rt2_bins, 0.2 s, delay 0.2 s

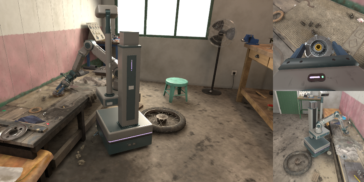R 349 553 57, -11 74 -67, 99 15 0, 96. Base. Camera -1602 586 750, 85 -39 -35, -40 -91 3

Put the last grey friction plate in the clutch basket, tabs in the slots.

0 128 128 128 128 128 129 55 128 128 128
